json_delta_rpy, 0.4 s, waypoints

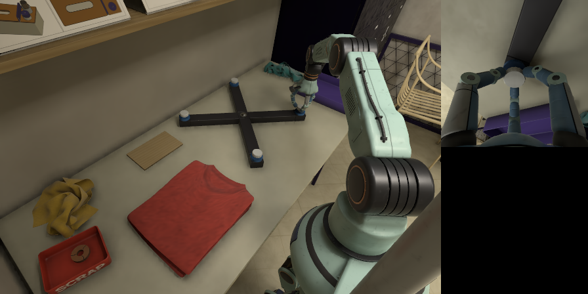R 384 -554 69, 0 0 -100, 59 -80 -1, 34, tips 0 -25 146, 22 12 146, -21 13 146. Base. Camera 65 472 761, 44 -57 -70, -77 -64 4

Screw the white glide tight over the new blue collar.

{"arm": {"position": {"x": -0.6, "y": 0.4, "z": 1.3}, "rotation": {"roll": 0.0, "pitch": 0.0, "yaw": -51.8}, "grip": 0.14, "thumb": {"thumb_x": 0.0, "thumb_y": 12.1, "thumb_z": -5.2}, "index": {"index_x": -15.0, "index_y": -6.0, "index_z": -6.0}, "middle": {"middle_x": 14.2, "middle_y": -9.5, "middle_z": -7.0}}, "base": {"forward": 0.1, "left": 0.1, "turn_left": 0.0}}
